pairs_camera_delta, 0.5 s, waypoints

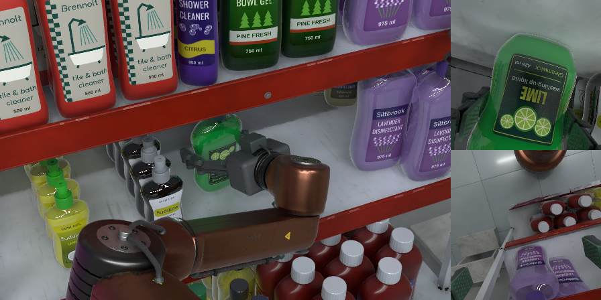R 411 -122 1077, 1 79 61, -92 25 -30, 138. L -24 -6 1272, -53 -22 82, -83 35 -44, 92. Camera 858, -1 -79 -61

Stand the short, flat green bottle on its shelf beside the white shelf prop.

R: position x=+0 y=+0 z=+0 | L: position x=+0 y=+0 z=+0 rotation rx=+0.0 ry=-0.1 rz=+0.0 grip=-20
